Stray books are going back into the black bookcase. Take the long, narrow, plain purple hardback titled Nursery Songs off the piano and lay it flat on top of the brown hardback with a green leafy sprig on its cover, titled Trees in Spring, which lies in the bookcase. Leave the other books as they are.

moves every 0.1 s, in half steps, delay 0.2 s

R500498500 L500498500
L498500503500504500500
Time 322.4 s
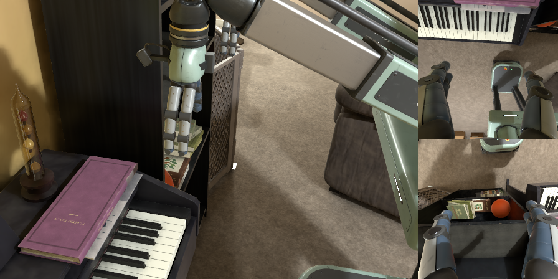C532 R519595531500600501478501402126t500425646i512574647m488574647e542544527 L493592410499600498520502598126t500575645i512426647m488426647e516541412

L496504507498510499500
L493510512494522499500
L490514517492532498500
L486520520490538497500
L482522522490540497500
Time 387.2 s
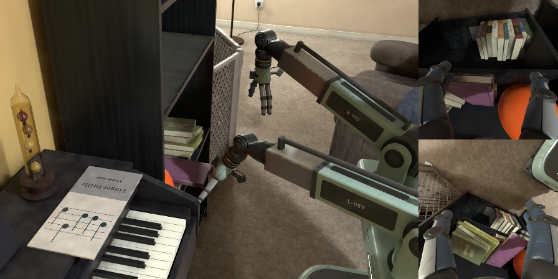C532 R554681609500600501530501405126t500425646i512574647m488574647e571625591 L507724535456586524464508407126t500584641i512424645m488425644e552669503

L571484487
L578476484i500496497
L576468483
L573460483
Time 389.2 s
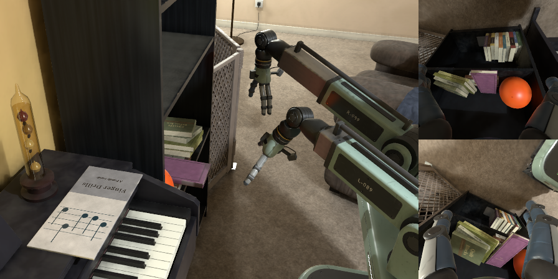C532 R554681609500600501530501405126t500425646i512574647m488574647e571625591 L543697529456586524464508407126t500602626i512398629m488397628e584647495

hold
hold
hold
hold
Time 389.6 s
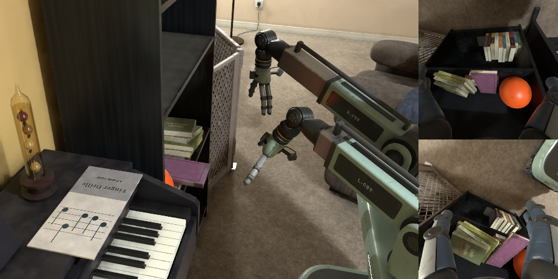C532 R554681609500600501530501405126t500425646i512574647m488574647e571625591 L543697529456586524464508407126t500602626i512398629m488397628e584647495

done
